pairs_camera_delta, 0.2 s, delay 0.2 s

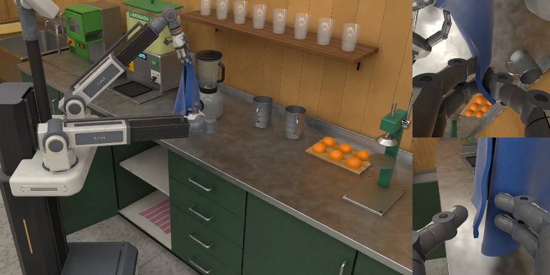R -100 -121 2247, -47 -28 84, 88 -23 42, 26, tips 0 -22 145, 12 21 147, -12 21 147. L -90 -370 2186, 32 80 51, 33 -60 73, 0, tips 0 7 146, 12 -5 148, -12 -2 147. Camera 2073, 1 -87 -49

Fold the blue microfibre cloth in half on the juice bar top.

R: position x=-5 y=-1 z=+6 grip=-9 thumb thumb_x=+0 thumb_y=+4 thumb_z=+0 index index_x=+0 index_y=-5 index_z=-1 middle middle_x=+0 middle_y=-5 middle_z=-1 | L: position x=+0 y=+0 z=+0 rotation rx=-0.1 ry=-0.1 rz=+0.0 thumb thumb_x=+0 thumb_y=-24 thumb_z=-14 index index_x=+0 index_y=+21 index_z=-11 middle middle_x=+0 middle_y=+18 middle_z=-10
